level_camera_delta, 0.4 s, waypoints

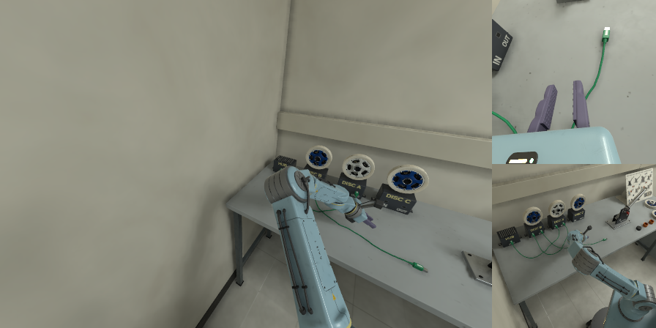R 508 547 465, 80 54 -25, -30 0 -95, 27. Base. Camera 627, 0 50 87, 100 0 0

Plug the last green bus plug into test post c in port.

R555531390499541500500 B500500500
